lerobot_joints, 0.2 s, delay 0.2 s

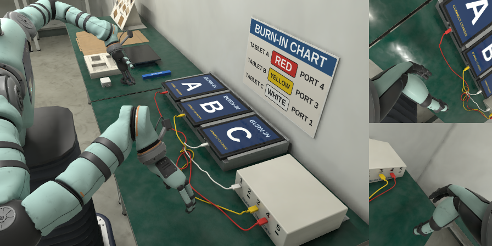R joints 6 75 2 128 86 -128 150, 393 -456 181, 15 5 -99, 33 -94 0, 70, tips 12 -2 104, 18 80 105, 3 81 105. L joints 49 86 -54 124 113 -50 159, 430 191 188, 26 -93 -27, 0 -28 96, 70, tips 13 2 105, 18 -81 105, 3 -80 105. Torso joints 253. Base. Camera 235 -901 720, 29 76 -58, 93 -36 0
{"right_j1.pos": 5.6, "right_j2.pos": 74.6, "right_j3.pos": 2.5, "right_j4.pos": 128.0, "right_j5.pos": 85.6, "right_j6.pos": -128.3, "right_j7.pos": 149.7, "right_grip.pos": 87, "right_thumb_x.pos": 12.4, "right_thumb_y.pos": -2.3, "right_thumb_z.pos": 104.4, "right_index_x.pos": 17.7, "right_index_y.pos": 80.2, "right_index_z.pos": 105.4, "right_middle_x.pos": 3.1, "right_middle_y.pos": 80.5, "right_middle_z.pos": 105.5, "left_j1.pos": 49.4, "left_j2.pos": 86.2, "left_j3.pos": -53.9, "left_j4.pos": 124.0, "left_j5.pos": 113.3, "left_j6.pos": -50.4, "left_j7.pos": 158.5, "left_grip.pos": 87, "left_thumb_x.pos": 13.1, "left_thumb_y.pos": 2.0, "left_thumb_z.pos": 104.6, "left_index_x.pos": 17.6, "left_index_y.pos": -80.5, "left_index_z.pos": 105.3, "left_middle_x.pos": 3.5, "left_middle_y.pos": -80.3, "left_middle_z.pos": 105.3, "t1.pos": 252.6, "forward.pos": 0.0, "left.pos": 0.0, "turn_left.pos": 0.0}

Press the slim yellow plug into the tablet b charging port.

{"right_j1.pos": 5.6, "right_j2.pos": 74.7, "right_j3.pos": 2.5, "right_j4.pos": 128.0, "right_j5.pos": 85.7, "right_j6.pos": -128.3, "right_j7.pos": 149.7, "right_grip.pos": 87, "right_thumb_x.pos": 12.5, "right_thumb_y.pos": -2.2, "right_thumb_z.pos": 104.4, "right_index_x.pos": 17.7, "right_index_y.pos": 80.4, "right_index_z.pos": 105.3, "right_middle_x.pos": 3.2, "right_middle_y.pos": 80.7, "right_middle_z.pos": 105.5, "left_j1.pos": 49.3, "left_j2.pos": 86.9, "left_j3.pos": -53.8, "left_j4.pos": 124.4, "left_j5.pos": 114.0, "left_j6.pos": -50.6, "left_j7.pos": 158.5, "left_grip.pos": 86, "left_thumb_x.pos": 13.2, "left_thumb_y.pos": 1.9, "left_thumb_z.pos": 104.7, "left_index_x.pos": 17.5, "left_index_y.pos": -80.7, "left_index_z.pos": 105.2, "left_middle_x.pos": 3.5, "left_middle_y.pos": -80.2, "left_middle_z.pos": 105.3, "t1.pos": 252.6, "forward.pos": 0.0, "left.pos": 0.0, "turn_left.pos": 0.0}
